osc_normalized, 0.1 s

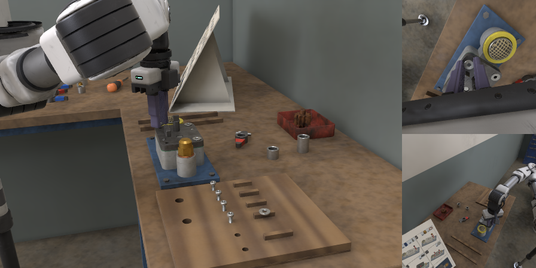R 509 49 82, 0 0 -100, 70 71 0, 17. Base. Camera 400 -822 383, 21 91 -36, 97 -24 -3

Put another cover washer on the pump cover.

[0.000, 0.000, 0.000, 0.000, 0.000, 0.000, 0.78, 0.000, 0.000, 0.000]
